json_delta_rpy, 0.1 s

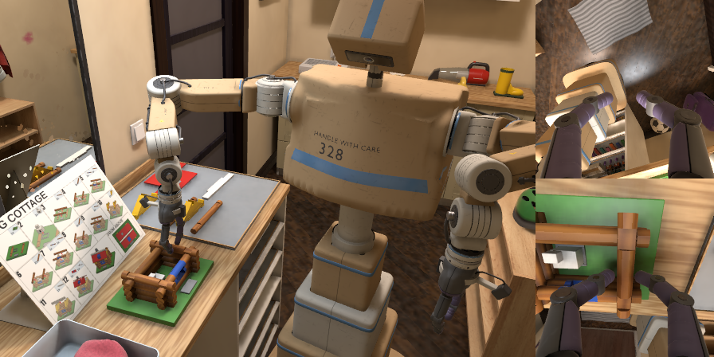R 331 -413 92, 1 0 -100, -98 -20 -1, 24, tips 0 -21 146, 0 20 146. L 372 289 207, 0 0 -100, 97 -25 0, 29, tips 0 23 146, 0 -22 147. Base. Camera 1085 265 841, -78 -40 -48, -47 88 3

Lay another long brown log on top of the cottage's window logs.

{"right": {"position": {"x": -0.2, "y": -0.2, "z": 4.3}, "grip": 0.20}}
